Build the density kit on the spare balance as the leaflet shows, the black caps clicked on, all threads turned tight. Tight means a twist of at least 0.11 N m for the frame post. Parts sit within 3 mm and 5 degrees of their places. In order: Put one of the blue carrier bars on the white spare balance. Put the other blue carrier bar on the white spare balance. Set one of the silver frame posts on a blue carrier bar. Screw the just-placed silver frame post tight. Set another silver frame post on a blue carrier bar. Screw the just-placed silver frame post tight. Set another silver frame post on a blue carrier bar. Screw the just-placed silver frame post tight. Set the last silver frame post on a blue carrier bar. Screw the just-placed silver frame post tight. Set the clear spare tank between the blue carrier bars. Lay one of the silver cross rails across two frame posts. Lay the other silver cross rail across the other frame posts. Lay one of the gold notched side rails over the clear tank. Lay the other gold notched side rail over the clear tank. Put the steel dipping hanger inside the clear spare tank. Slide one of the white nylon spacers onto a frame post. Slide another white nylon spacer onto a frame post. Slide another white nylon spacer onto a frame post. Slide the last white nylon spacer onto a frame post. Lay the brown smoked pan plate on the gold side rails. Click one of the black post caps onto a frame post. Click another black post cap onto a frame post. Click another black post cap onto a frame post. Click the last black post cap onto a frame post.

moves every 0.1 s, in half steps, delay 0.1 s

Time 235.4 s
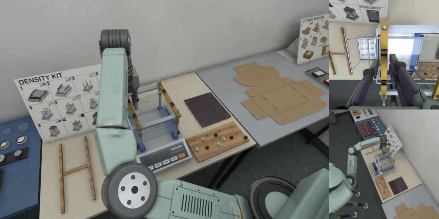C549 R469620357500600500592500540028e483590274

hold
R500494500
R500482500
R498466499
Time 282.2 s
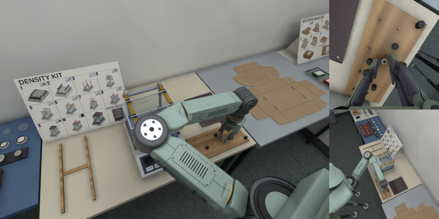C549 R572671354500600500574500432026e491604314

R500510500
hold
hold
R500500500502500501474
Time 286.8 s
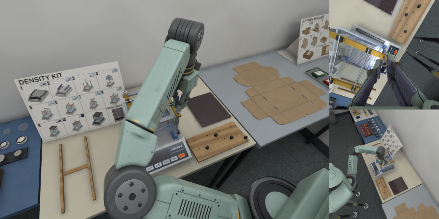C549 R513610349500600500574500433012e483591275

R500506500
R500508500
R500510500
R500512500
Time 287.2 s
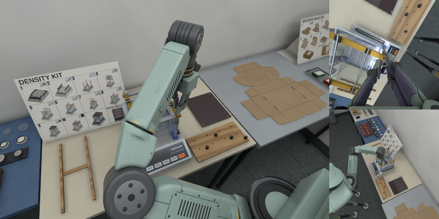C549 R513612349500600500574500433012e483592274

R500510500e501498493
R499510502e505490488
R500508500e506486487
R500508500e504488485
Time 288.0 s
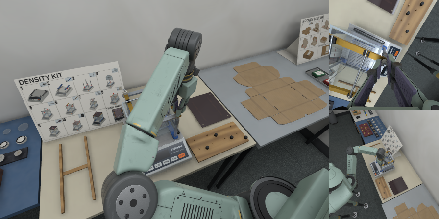C549 R513617349500600500574500433012e484589271

R500504500
R498504499
hold
hold
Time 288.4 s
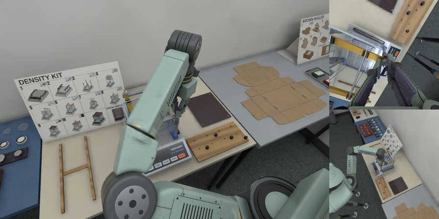C549 R513617349500600500574500433012e483590271

hold
R500502500500500500514
hold
hold
hold
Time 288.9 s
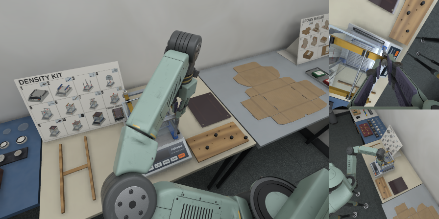C549 R513618349500600500574500433020e483590271

hold
hold
R502494501
R502488501
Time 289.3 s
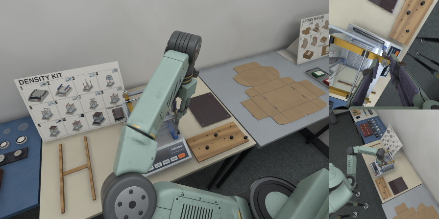C549 R513617349500600500574500433026e483590271

R500478500
R498464499
R500462500
R502472501
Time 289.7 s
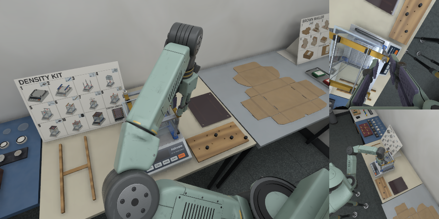C549 R513611349500600500574500433026e484588271

R500486500
hold
R500498500
hold
hold
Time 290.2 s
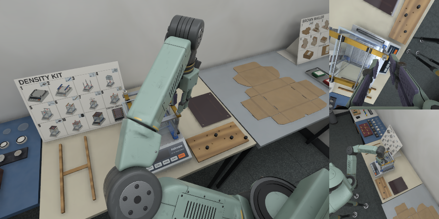C549 R513609349500600500574500433026e486586272

B498498502
B494494507
B487488515
B480481523
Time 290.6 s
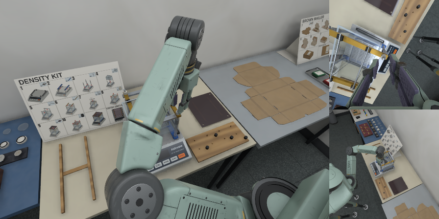C549 R514609347500600500576500435026e488586269

B474474531
B470469536
B466465541
B463461545
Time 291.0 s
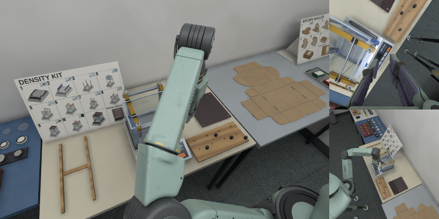C549 R520609335500600500582500443026e502586255

B461458548
B461459548
B460459549
B461459549
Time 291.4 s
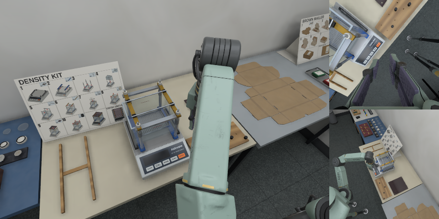C549 R529609320500600500590500456026e524586238

B464463544
B467466540
B471470535
B476476528
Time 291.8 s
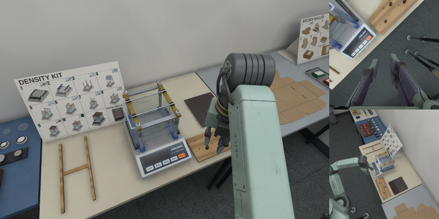C549 R538609310500600500594500466026e540586229

B482482522
B489489514
B495495506
hold
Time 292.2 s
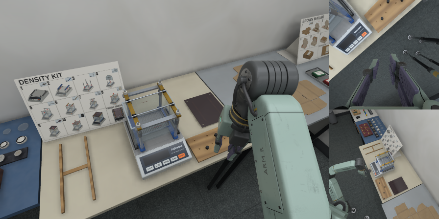C549 R543609305500600500596500472026e552586224

hold
hold
hold
hold
R504506508502504501504
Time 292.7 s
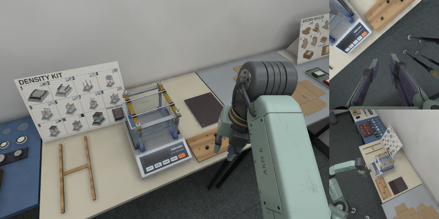C549 R543609306500600500596500472026e552586224

R508514522505508504500
R517526542506514508500
R523538560510520510500
R529548575511526512500
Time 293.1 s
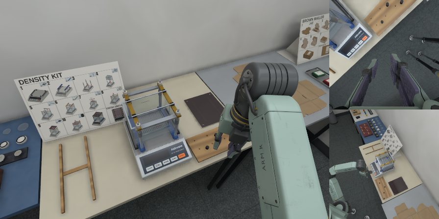C549 R546613312496600504593505464030e549588228

R534554585513528516500
R536556592514530517500
R536556592516532515500
R538558593516534515500
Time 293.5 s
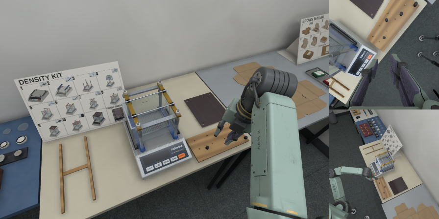C549 R552623328488598513584517448030e545590236

R536558592516532515500
R538558593516532515500
R538558593516532515500
R536556592516532515500
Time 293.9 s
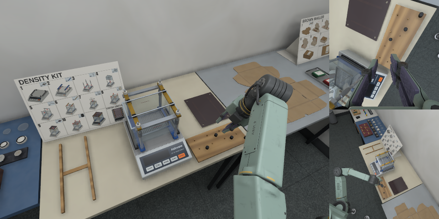C549 R560636349481594527566533432030e541595249

R536558592517532517500
R534560585519530515500
R530564577519526515500
R521572556521520515500
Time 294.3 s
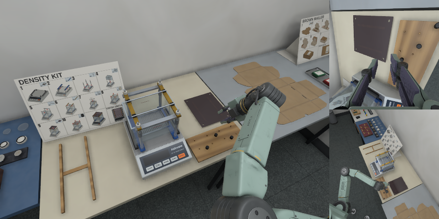C549 R569651371478587545541550424030e539602266

R510570532523510513500e488548511
R504554514518504510500
R502532504512502505500
R498516499
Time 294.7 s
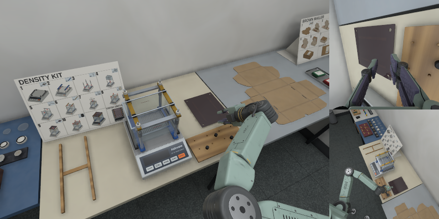C549 R572664377475578557531563428030e537610267

R498506499503500500500
hold
hold
hold
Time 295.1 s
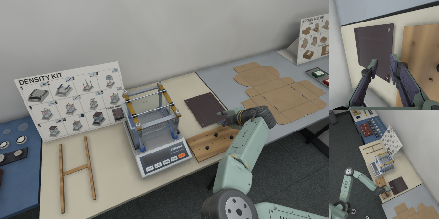C549 R572665377475577559531564430030e537610266

hold
R498500499
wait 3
R500510500503500503488
R501520498505500504500
